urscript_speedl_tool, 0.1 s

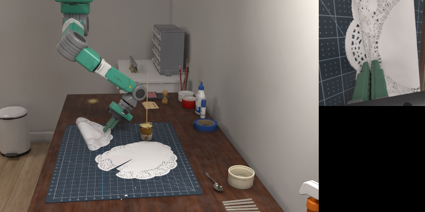R -224 640 1544, -60 76 -24, -70 -65 -29, 2. Camera 663, 1 32 95, 100 -2 0

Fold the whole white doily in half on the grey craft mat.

speedl(in_tool([0.001, 0.014, 0.005, 0.67, 0.02, 0.00]), a=5)
rq_move(255)
